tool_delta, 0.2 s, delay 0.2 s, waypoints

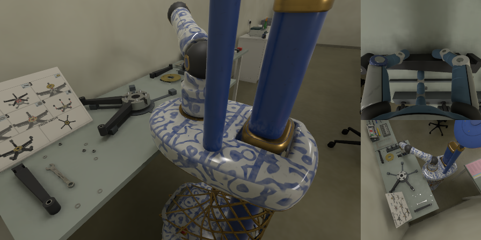R 97 486 1121, 1 100 0, -41 0 91, 56, tips 0 -36 147, 31 18 147, -31 18 146. Base. Camera 1296, -2 56 83, 100 3 0

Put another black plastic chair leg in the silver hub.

R500500503500500499488t500508500i493496500m507496500 B500500500
